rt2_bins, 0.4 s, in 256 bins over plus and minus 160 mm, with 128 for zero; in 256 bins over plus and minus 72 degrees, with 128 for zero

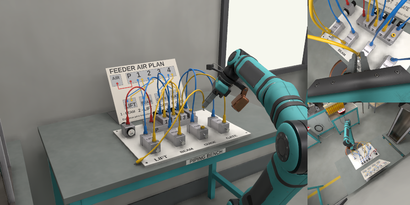R 333 52 178, 29 51 -81, 87 -49 1, 11. Camera -724 596 623, 90 -27 -35, -29 -96 -3

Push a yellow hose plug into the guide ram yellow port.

0 128 128 128 128 128 128 255
